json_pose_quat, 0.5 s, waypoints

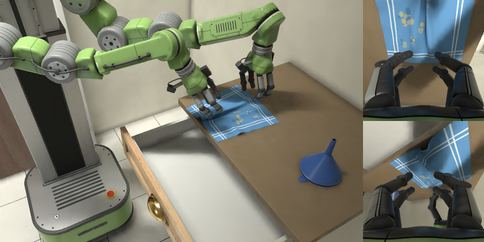R 448 461 900, 26 49 -83, -88 47 0, 42, tips 18 -29 146, 18 29 147, -18 29 147, -18 -28 147. L 445 626 892, 0 0 -100, -100 2 0, 43, tips 18 29 147, 18 -30 146, -18 -29 146, -18 29 147. Camera 1093 -3 1544, -65 35 -67, 47 88 0
{"right": {"position": [0.448, 0.461, 0.900], "rotation": [0.248, -0.493, 0.820, 0.150], "gripper": 0.042, "thumb": [0.018, -0.029, 0.146], "index": [0.018, 0.029, 0.147], "middle": [-0.018, 0.029, 0.147], "ring": [-0.018, -0.028, 0.147]}, "left": {"position": [0.445, 0.626, 0.892], "rotation": [0.000, 0.701, -0.713, 0.001], "gripper": 0.043, "thumb": [0.018, 0.029, 0.147], "index": [0.018, -0.030, 0.146], "middle": [-0.018, -0.029, 0.146], "ring": [-0.018, 0.029, 0.147]}}

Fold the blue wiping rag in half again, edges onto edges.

{"right": {"position": [0.450, 0.460, 0.856], "rotation": [0.260, -0.482, 0.823, 0.154], "ring": [-0.018, -0.029, 0.147]}, "left": {"position": [0.447, 0.625, 0.841], "rotation": [0.002, 0.712, -0.702, 0.001], "gripper": 0.042, "index": [0.018, -0.029, 0.147], "middle": [-0.018, -0.029, 0.147]}}
